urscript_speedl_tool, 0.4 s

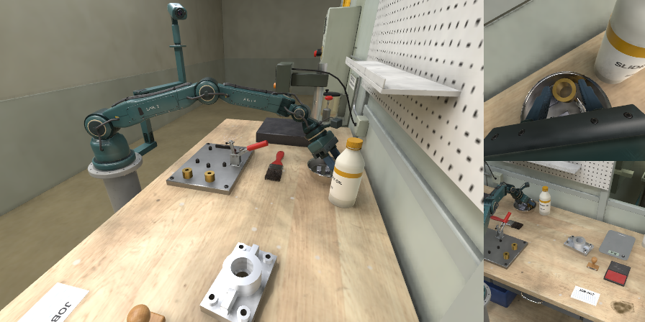R 310 365 631, 56 72 -42, -60 0 -80, 50. Camera 413, -1 47 89, 100 2 0

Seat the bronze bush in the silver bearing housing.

speedl(in_tool([-0.001, -0.001, 0.002, 0.00, 0.00, 0.00]), a=5)
rq_move(231)
